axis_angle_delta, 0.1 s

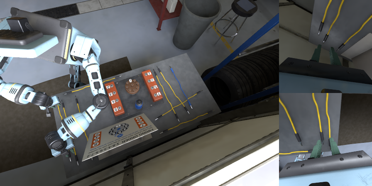R 418 79 87, -5 -11 -99, 71 -71 4, 28. L 687 320 118, 36 16 -92, -71 68 -16, 29. Base. Camera 509 682 1071, -34 -3 -94, -25 97 6

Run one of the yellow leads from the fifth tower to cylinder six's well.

right position: -0.7 1.0 -0.5; rotation: -0.34 0.71 -0.62 8.1
left position: 1.3 -0.4 -3.6; rotation: 0.87 0.00 -0.49 12.2
